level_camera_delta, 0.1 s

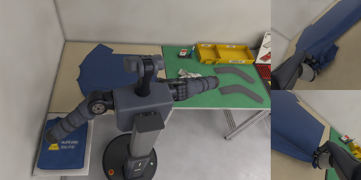R 286 1276 915, 0 100 1, -3 -1 100, 0, tips 14 49 121, 22 55 126, 3 54 125, -12 47 122, -28 50 109. L -196 1324 774, 0 100 6, 3 6 -100, 3, tips 16 -42 121, 21 -58 124, 4 -62 124, -13 -59 122, -27 -61 109. Base. Camera 1338, 7 82 56, 100 -9 0

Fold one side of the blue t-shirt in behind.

R500500500500500500501t505523487i498479491m501491495r500500500l500500500 L500503499500500500497t500495498i499504499m500503499r500502500l500502500
